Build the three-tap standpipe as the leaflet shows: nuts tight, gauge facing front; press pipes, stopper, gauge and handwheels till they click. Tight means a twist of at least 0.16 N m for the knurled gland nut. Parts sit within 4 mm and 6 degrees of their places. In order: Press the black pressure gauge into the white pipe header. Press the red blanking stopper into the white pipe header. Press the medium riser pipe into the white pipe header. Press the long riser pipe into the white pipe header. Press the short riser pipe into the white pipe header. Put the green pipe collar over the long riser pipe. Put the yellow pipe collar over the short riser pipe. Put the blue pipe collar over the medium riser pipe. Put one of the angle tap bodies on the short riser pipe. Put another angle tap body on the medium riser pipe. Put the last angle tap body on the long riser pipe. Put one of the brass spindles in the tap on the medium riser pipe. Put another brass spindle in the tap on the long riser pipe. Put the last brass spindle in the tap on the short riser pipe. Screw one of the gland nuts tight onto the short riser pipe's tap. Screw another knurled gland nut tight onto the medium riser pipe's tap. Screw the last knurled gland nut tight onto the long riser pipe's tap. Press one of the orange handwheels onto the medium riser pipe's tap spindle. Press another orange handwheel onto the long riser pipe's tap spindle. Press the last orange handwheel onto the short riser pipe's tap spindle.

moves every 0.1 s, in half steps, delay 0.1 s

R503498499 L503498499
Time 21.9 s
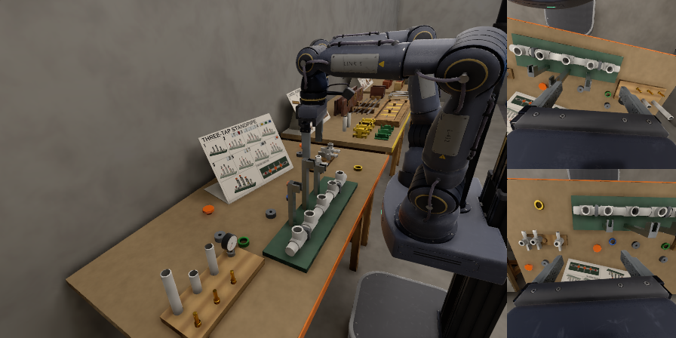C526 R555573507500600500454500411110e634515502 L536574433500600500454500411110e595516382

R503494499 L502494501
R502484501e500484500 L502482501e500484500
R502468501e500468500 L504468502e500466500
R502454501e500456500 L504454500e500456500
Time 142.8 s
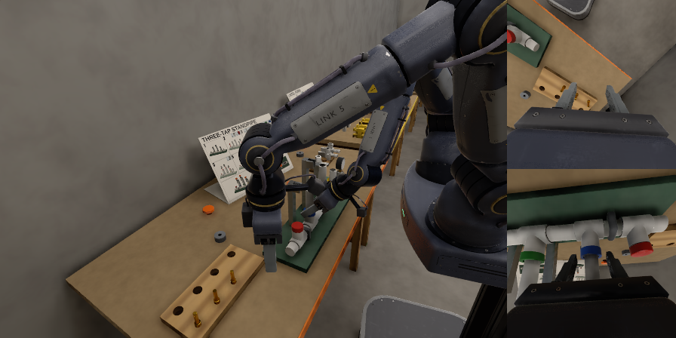C526 R532629437442572538445500417055e593514428 L501597355500600501496501400055e568497346

hold
R519482489
R536464477500500500489
R549444473
R555432478499500497500
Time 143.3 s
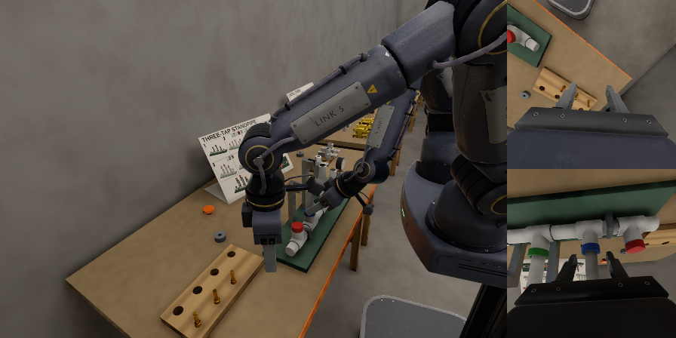C526 R537624433442572538445500417055e596511428 L500597355500600501496501400055e568497346

R564422502495500491500
R567418531490500484500
R562426559486500480500
R554436576484500474500
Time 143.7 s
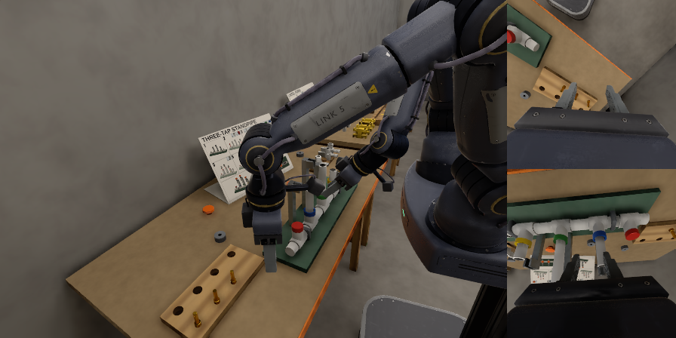C526 R549608435447578534445500416044e608497439 L501597355500600501496501400055e568497346

R548448588484500474500
R546454596484500474500
R542462605484502474500
R537470612485502477500
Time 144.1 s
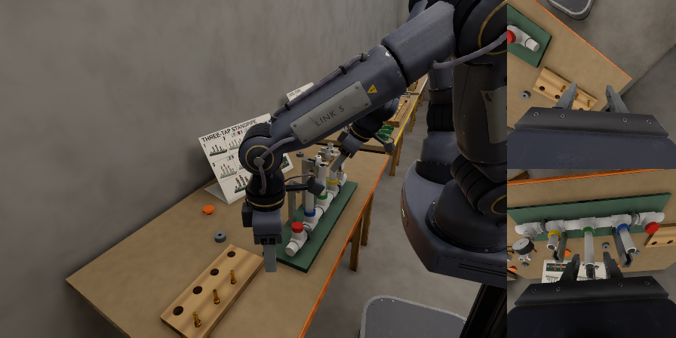C526 R559598453462589524445500416044e622488467 L500597355500600501496501400055e568497346

R528482612487504480500
R524490614489504481500
R515500614490504484500
R512506617493506488500
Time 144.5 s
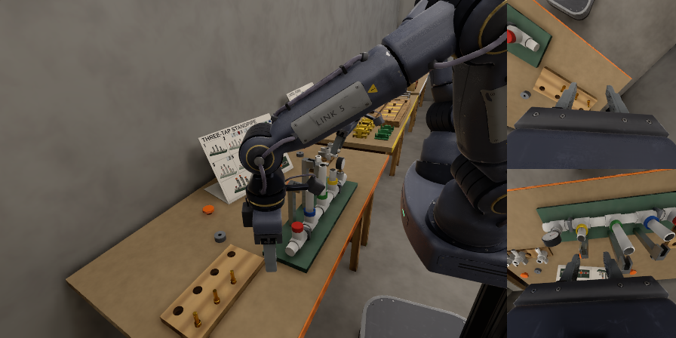C526 R564595476476596516443499418044e635488484 L501597355500600501496501400055e568497346

R506514614495506488500
R507518613494504490500
R509522614495504491500
R513522613495504493500
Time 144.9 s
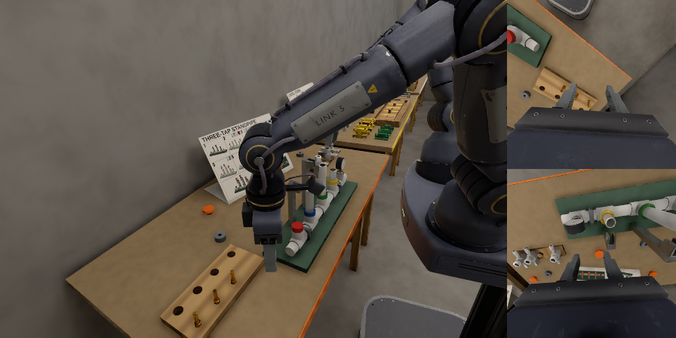C526 R565598500484598511440499420044e636490491 L501597355500600501496501400055e568497346

R515522610495502493500
R517520611495500493500
R519520612496498494500
R523522612496498494500
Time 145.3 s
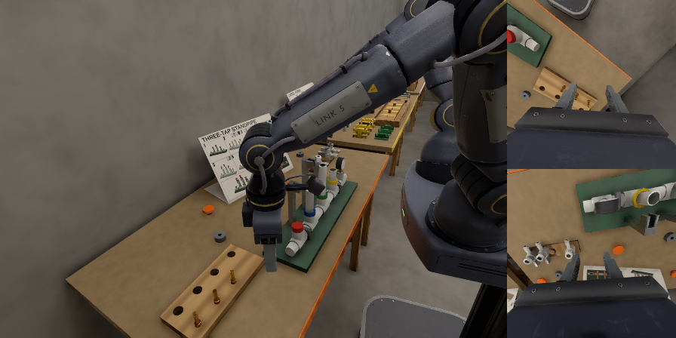C526 R568603523489599507439499421044e633494498 L501596355500600501496501400055e568497346

R529520610496498494500
R532518612496496494500
R531520609496494494500
R531526604496494494500
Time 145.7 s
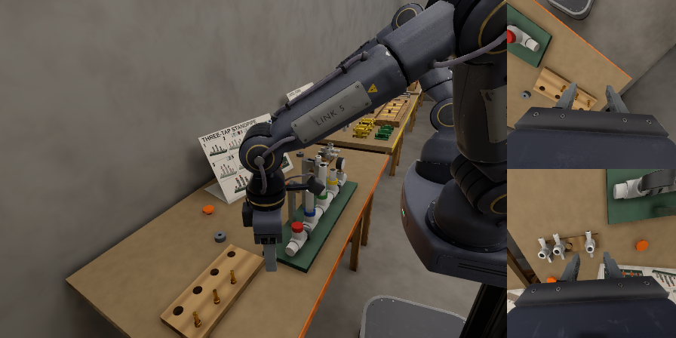C526 R574607546494600504441499419044e630500507 L501596355500600501496501400055e568497346

R534534608496496494500
R534542603496496494500
R532560589498496495500
R523574567500498496500
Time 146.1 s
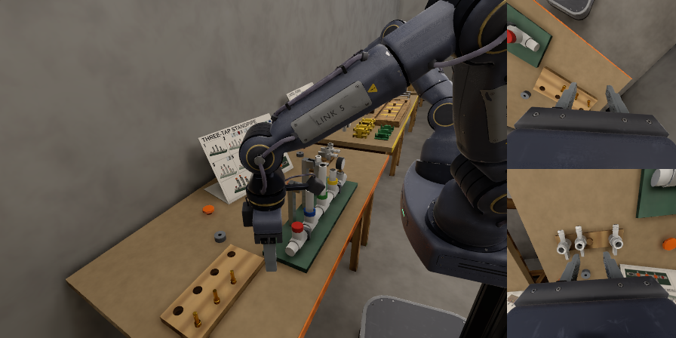C526 R581615567498600500444499417044e627510518 L501596355500600501496501400055e568497346

R512576539499498497500
R504562515
R500536500
R501512498
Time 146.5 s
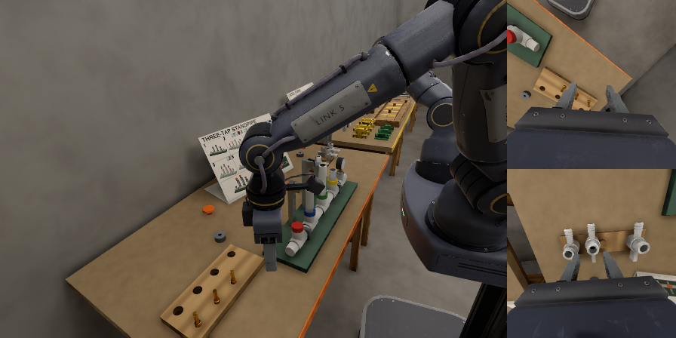C526 R583629575500600499445499416044e623522527 L501596355500600500496500400055e568497346

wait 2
R501498498
hold
R502498496
R500498496
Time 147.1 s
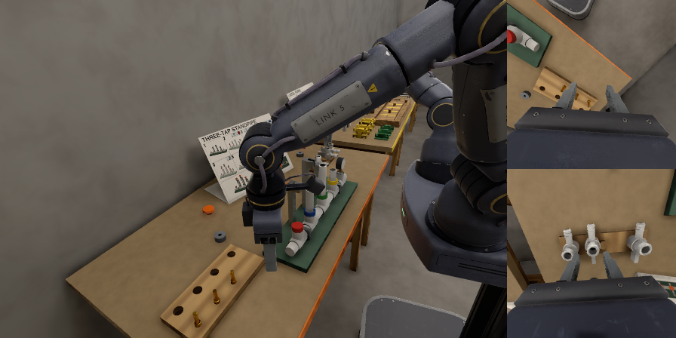C526 R583630575500600500445500416044e623523527 L501596355500600500496500400055e568497346

hold
hold
hold
R504524497
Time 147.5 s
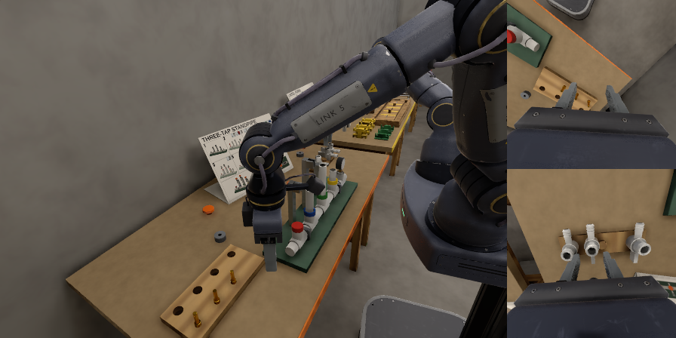C526 R582630574500600500445500416044e623523527 L501596355500600500496500400055e568497346

R504548495
R505556494
R504542497
R503522499
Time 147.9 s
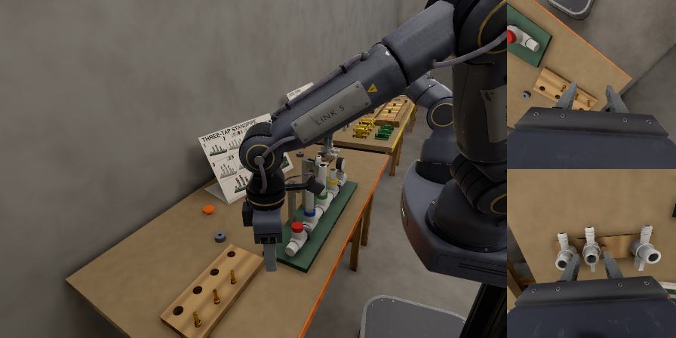C526 R583639574500600499445499416044e621527529 L501596355500600500496500400055e568497346

hold
hold
R501498498502500501472
hold
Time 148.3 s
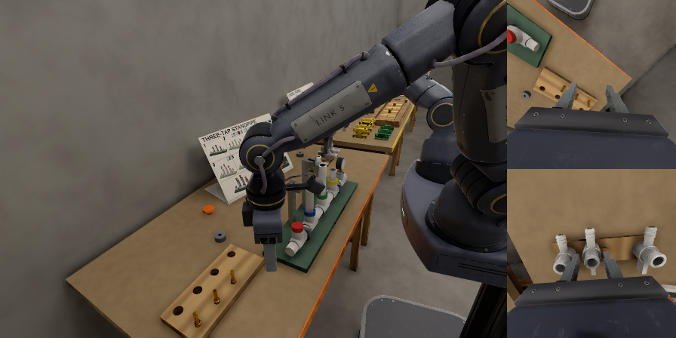C526 R583640574500600500445500416044e621529529 L501596355500600500496500400055e568497346

hold
hold
hold
hold
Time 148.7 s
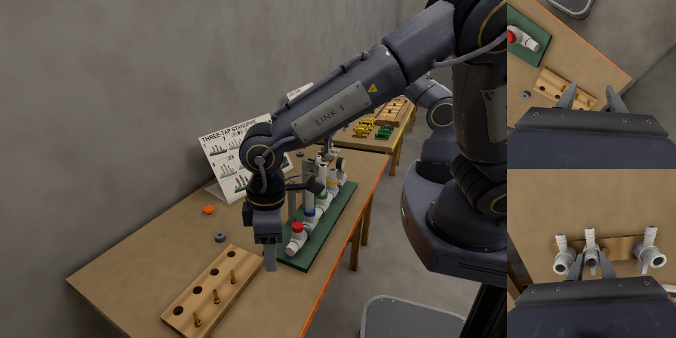C526 R583640574500600500445500416025e621528529 L501596355500600500496500400055e568497346

hold
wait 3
R499472497
R497444492
R494422471
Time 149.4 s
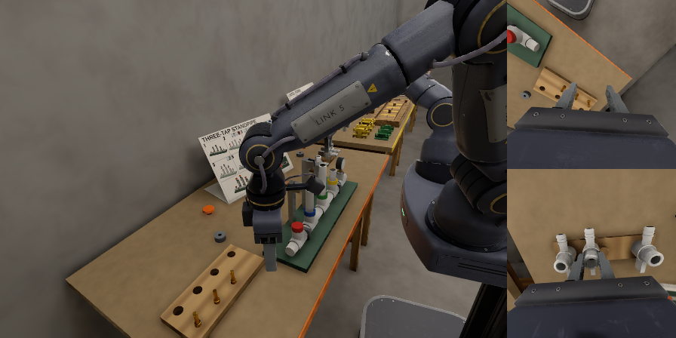C526 R583637574500600500445500416025e621528529 L501596355500600500496500400055e568497346

R494418444e521434461
R490420421
R484426410
R480436401498500499500
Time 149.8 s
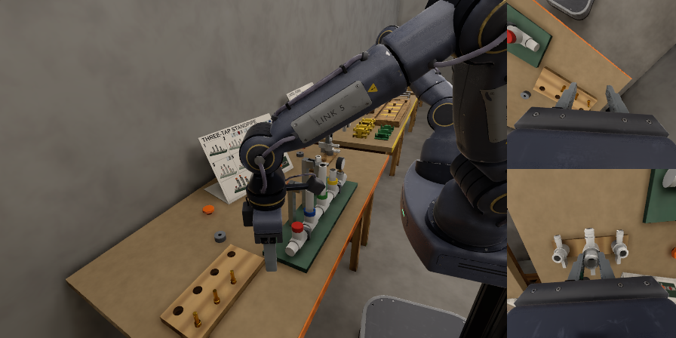C526 R581621561499600501445500416025e625514521 L501596355500600500496500400055e568497346

R481446402
R478450400
R472450397498502499500
R472452397
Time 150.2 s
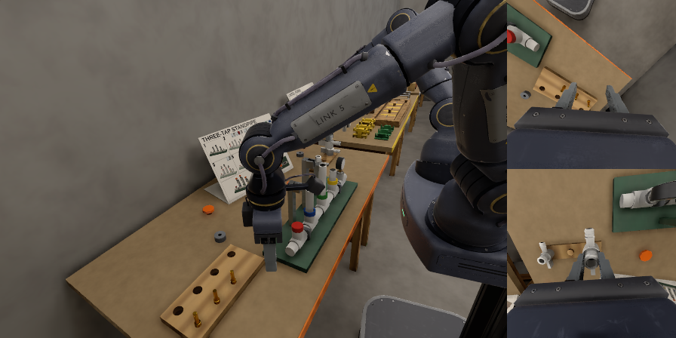C526 R576610541500600500445500417025e627503510 L501596355500600500496500400055e568497346

R477454397
R481458397500500500500
R484464396
R484468392
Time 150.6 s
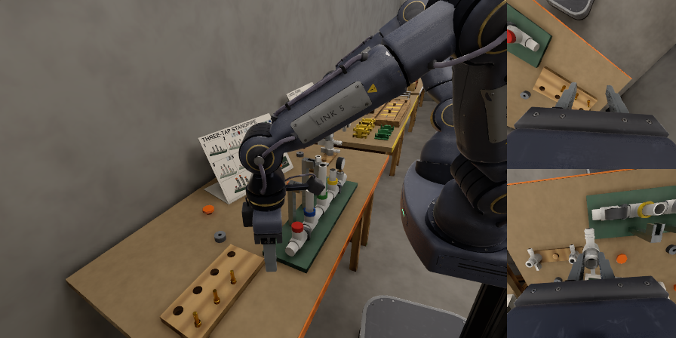C526 R571601520500600500444500417025e630496501 L501596355500600500496500400055e568497346

R488472394
R488476392
R489480390
R488496392
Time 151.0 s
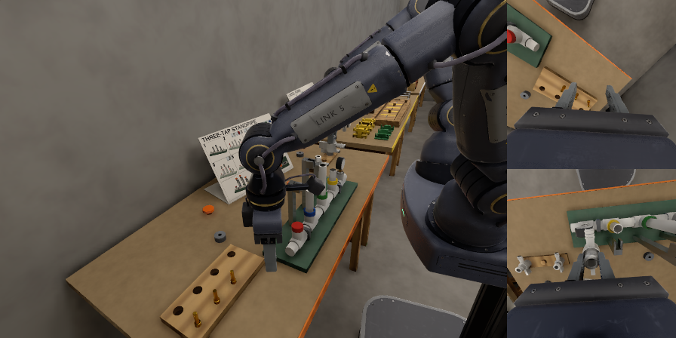C526 R567596498500600501444501417025e631492494 L501596355500600500496500400055e568497346

R488514403
R491534436
R498542472
R503532495499498502500
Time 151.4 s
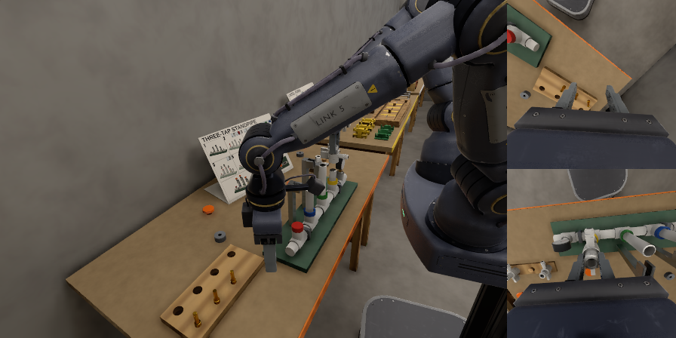C526 R565600481500600500444501417025e626492490 L500597355500600501496501400055e568497346

hold
hold
R503498499
hold
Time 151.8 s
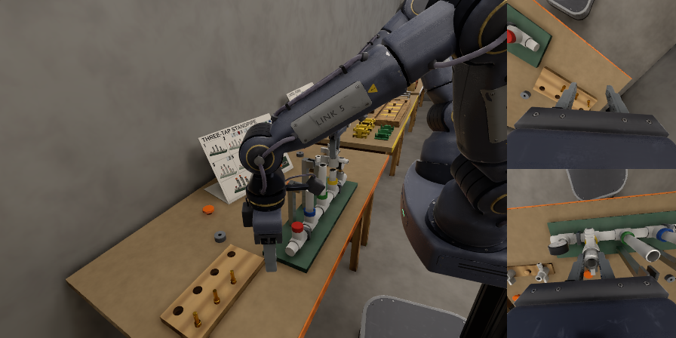C526 R565603481500600500445500417025e624493490 L501596355500600501496501400055e568497346

R502504501
R502506501498500499500
R502508501
R502508501
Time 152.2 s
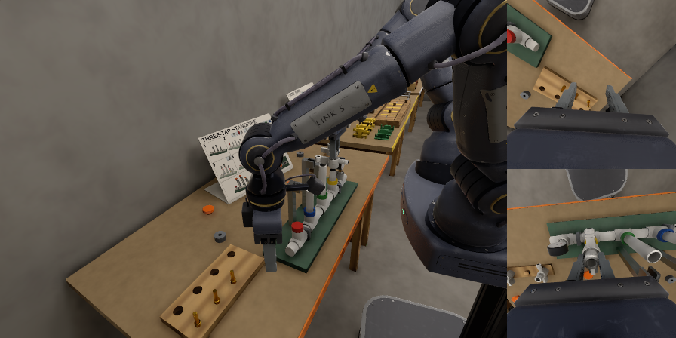C526 R565604481500600500445500417025e623493490 L501596355500600501496501400055e568497346

R502508501
R502510501
R502510501
R502510501
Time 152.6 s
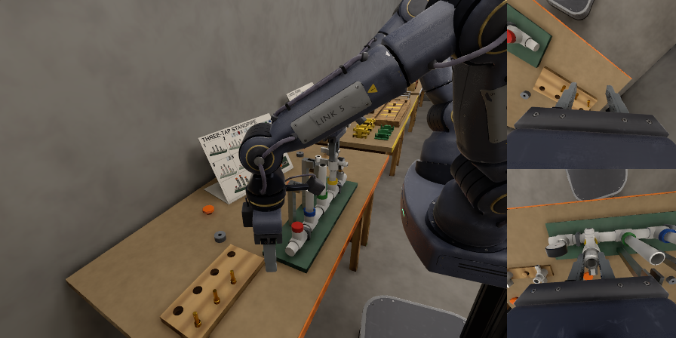C526 R565606481500600499445500417025e621494490 L501597355500600501496501400055e568497346

R502510501
R502510501
R504510502
R504508500
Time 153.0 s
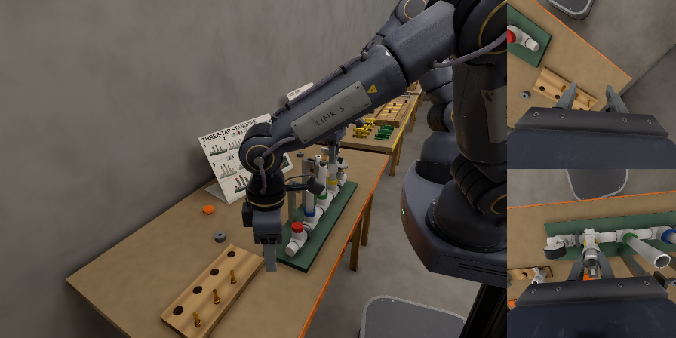C526 R565609481500600499445500417025e620494490 L501597355500600501496501400055e568497346

R503510499
R503510499
R503510499
R503508499
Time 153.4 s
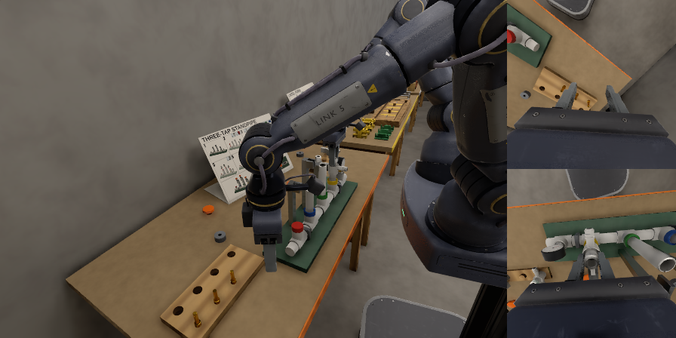C526 R565611481500600500445500417025e618495490 L501597355500600501496501400055e568497346

R503508499
R503512499
R502516501
R502498501
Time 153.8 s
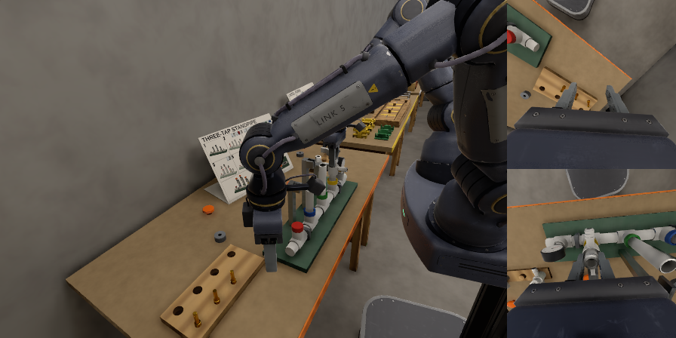C526 R565612481500600500445500417026e617495490 L501596355500600501496501400055e568497346

hold
hold
hold
hold
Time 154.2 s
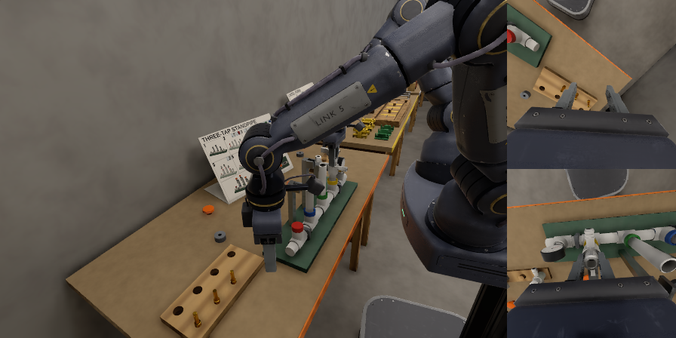C526 R565612481500600499445500417025e618496490 L500597355500600501496501400055e568498346

hold
R503498499500500500519
hold
hold
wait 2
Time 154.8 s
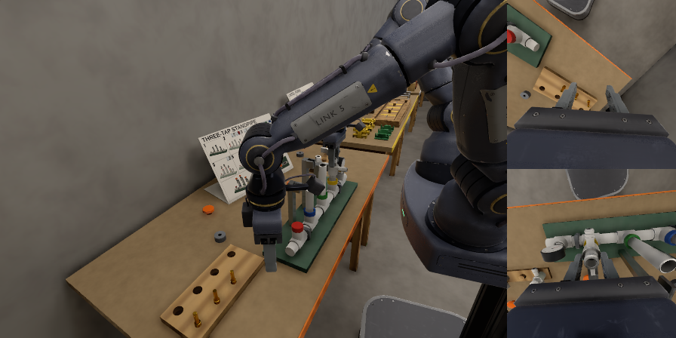C526 R565611481500600500445500417042e618495490 L501596355500600501496501400055e568497346

R502500501
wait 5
R504500502
hold
hold
hold
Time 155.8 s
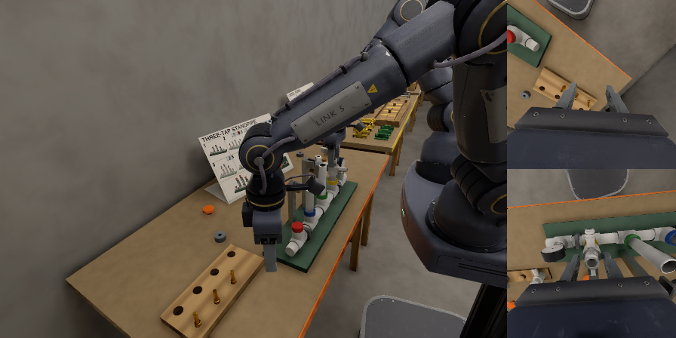C526 R565612481500600499445500417044e618495490 L501597355500600501496501400055e568497346

R502474501
R499448506500500500508
R500436531
R502444563
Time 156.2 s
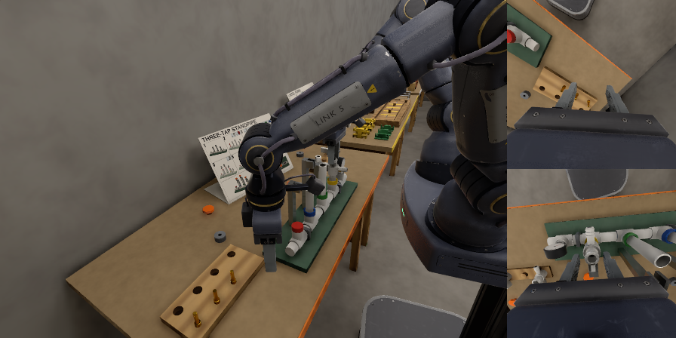C526 R565607482500600500445500417044e621494490 L500597355500600501496501400055e568497346

R503468590
R503490604
R504508606
R504518605
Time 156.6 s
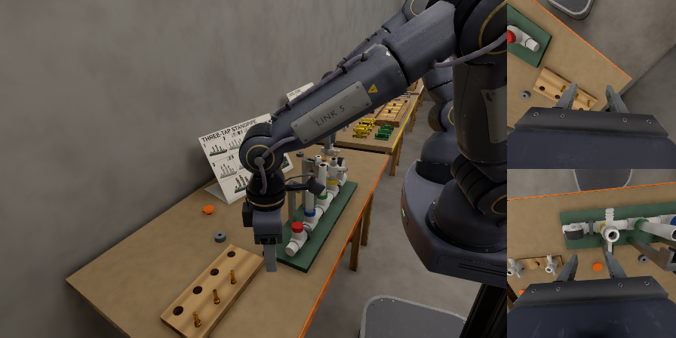C526 R565599498500600499445500417052e627493494 L501596355500600501496501400055e568497346

R506528605502498501500
R507536608
R504540605
R503544604
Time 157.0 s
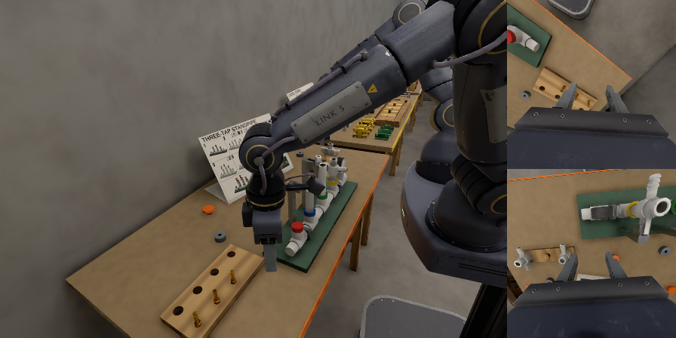C526 R565605520500600499446500416052e625498501 L501596355500600501496501400055e568497346

R501548598
R503552595
R503562590
R501568576502502501500
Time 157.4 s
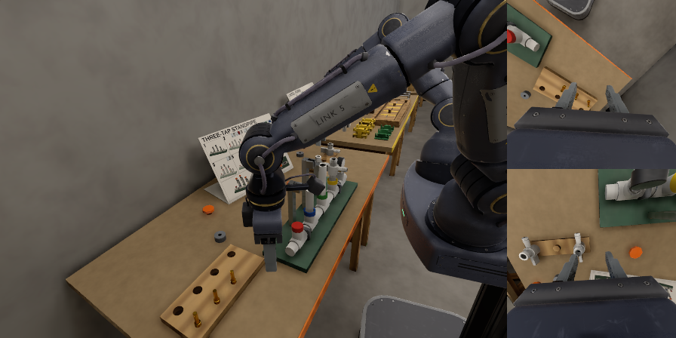C526 R566615540500600499446500416052e619507511 L501596355500600501496501400055e568497346

R501568547
R502556519
R502532501
R501510498
